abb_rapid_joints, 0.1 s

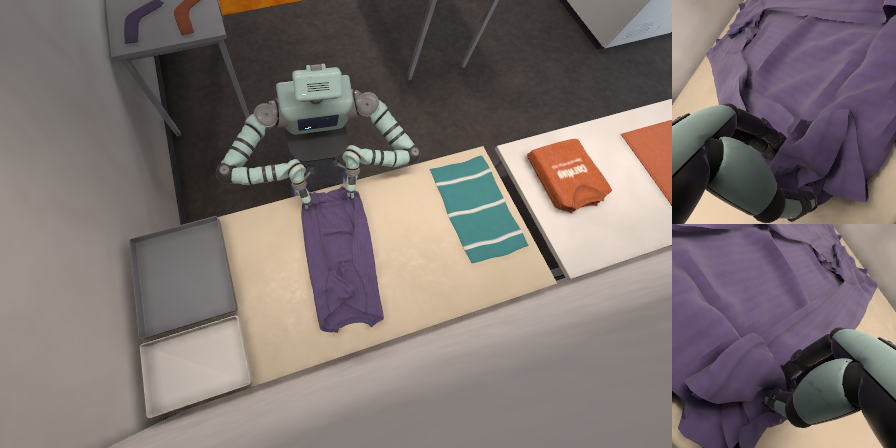R joints 81 61 -66 134 81 -101 112, 460 -109 27, -7 -1 -100, 98 19 -7, 0, tips 15 37 103, 18 50 106, 2 48 105. L joints 69 51 -54 139 86 -127 127, 438 101 28, -3 0 -100, -99 9 4, 34, tips 12 -16 105, 18 -63 105, 3 -63 105. Torso joints 137. Base. Camera 1085 -116 1430, -33 8 -94, 17 98 3
T_ROB_R: MoveAbsJ [81.2,61.0,-65.8,134.1,81.3,-101.4,112.1], vmax, fine, tool0;
T_ROB_R: g_MoveTo 0.0;
T_ROB_R: Set_thumb [15.1,36.9,102.8];
T_ROB_R: Set_index [18.4,49.7,106.2];
T_ROB_R: Set_middle [2.0,47.7,105.4];
T_ROB_L: MoveAbsJ [69.3,51.4,-53.8,138.6,86.4,-127.0,127.4], vmax, fine, tool0;
T_ROB_L: g_MoveTo 34.3;
T_ROB_L: Set_thumb [12.3,-15.9,104.7];
T_ROB_L: Set_index [17.8,-62.8,105.4];
T_ROB_L: Set_middle [3.3,-63.0,105.3];
Set_torso [136.5];
Set_base [0.0,0.0,0.0];

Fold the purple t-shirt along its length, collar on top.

T_ROB_R: MoveAbsJ [81.1,61.0,-65.8,134.1,81.2,-101.4,112.1], vmax, fine, tool0;
T_ROB_R: g_MoveTo 0.4;
T_ROB_R: Set_thumb [17.6,65.4,85.7];
T_ROB_R: Set_index [15.6,24.3,92.8];
T_ROB_R: Set_middle [4.1,35.3,99.3];
T_ROB_L: MoveAbsJ [68.9,52.4,-52.2,139.5,86.0,-125.3,123.8], vmax, fine, tool0;
T_ROB_L: g_MoveTo 39.1;
T_ROB_L: Set_thumb [12.3,-12.9,104.7];
T_ROB_L: Set_index [17.8,-65.4,105.4];
T_ROB_L: Set_middle [3.3,-65.6,105.3];
Set_base [-0.1,0.0,0.0];
